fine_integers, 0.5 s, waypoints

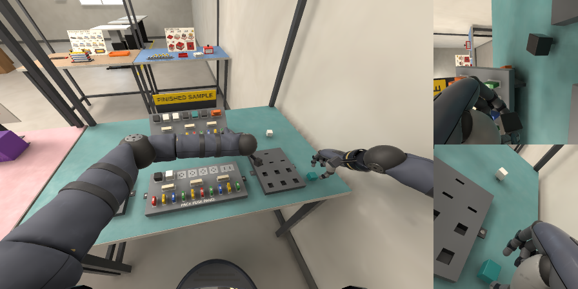R 468 -404 72, 0 0 -100, 100 6 0, 25, tips 15 19 124, 15 75 125, 7 43 74, -10 40 66, -22 39 60. L 596 -11 81, 25 65 -72, -94 35 0, 13, tips 15 -27 124, 15 -64 125, 6 -45 62, -10 -42 56, -22 -42 51. Base. Head 0 45. Camera 132 0 553, 71 0 -71, 0 -100 0
46832,-40387,7162,21495,22896,-38,2531,1496,1862,12420,1525,7460,12519,652,4325,7411,-1019,4012,6631,-2151,3878,5977,59554,-1119,8102,-13943,20160,5589,1319,1521,-2659,12386,1500,-6436,12543,623,-4520,6233,-988,-4218,5617,-2203,-4190,5094,0,0,0,15,7856

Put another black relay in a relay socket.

46826,-40362,7171,21493,22896,-40,2532,1503,1853,12421,1531,7449,12516,653,4364,7359,-1022,4004,6630,-2131,3874,5976,56498,2303,10958,-12337,25734,2061,0,1609,-3980,12039,1710,-5082,12159,621,-4483,6257,-999,-4200,5643,-2168,-4193,5081,0,0,2,13,7856
